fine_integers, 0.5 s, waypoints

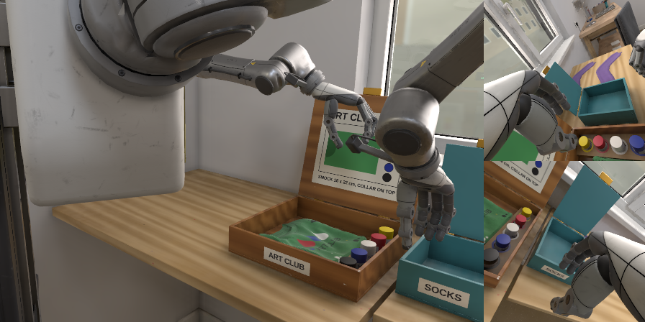R 542 -70 177, 0 0 -100, 95 30 0, 49, tips 13 18 134, 25 84 135, 7 83 135, -11 84 131. L 606 201 289, 15 -21 -97, -79 56 -25, 41, tips 14 -22 134, 24 -79 135, 7 -80 135, -11 -80 132. Base. Camera -4 -558 471, 39 89 -25, 92 -40 2
54180,-7025,17689,18553,25332,-34,4889,1328,1847,13430,2459,8376,13513,661,8337,13514,-1122,8439,13140,60578,20061,28865,-14053,27380,-4027,4137,1386,-2212,13448,2449,-7930,13535,667,-8007,13505,-1129,-8042,13166,0,0,0

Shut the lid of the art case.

54184,-7032,17686,18554,25332,-37,4911,1323,1826,13429,2457,8381,13511,659,8342,13511,-1119,8417,13140,63598,24885,36229,-21901,24051,-6853,4134,1372,-2225,13448,2446,-7935,13533,668,-8023,13511,-1125,-8008,13163,-3,8,4
